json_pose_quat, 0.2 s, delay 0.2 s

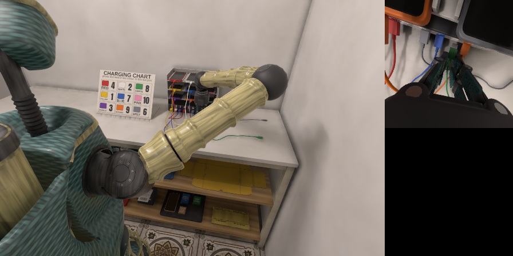R 768 -359 797, 16 -1 -99, -3 -100 0, 15. Base. Camera -329 -453 1392, 84 11 -54, 15 -99 3
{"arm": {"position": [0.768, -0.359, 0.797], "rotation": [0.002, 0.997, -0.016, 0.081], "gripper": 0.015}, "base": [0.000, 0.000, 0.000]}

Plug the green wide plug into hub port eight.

{"arm": {"position": [0.767, -0.355, 0.796], "rotation": [0.006, 0.994, -0.069, 0.080], "gripper": 0.005}}
